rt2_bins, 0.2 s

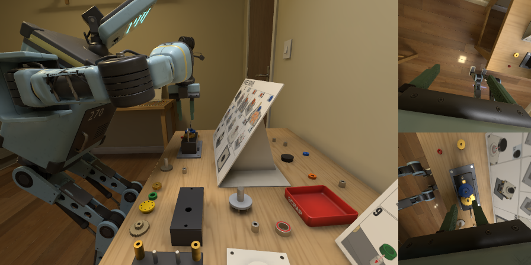R 477 -63 139, 0 0 -100, 100 0 0, 34. L 448 363 247, 0 0 -100, 0 -100 0, 110. Base. Camera 570 -757 297, -6 95 -30, 100 5 -5

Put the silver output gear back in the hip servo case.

0 118 103 128 128 128 128 176 128 128 128 128 128 128 0 128 128 128
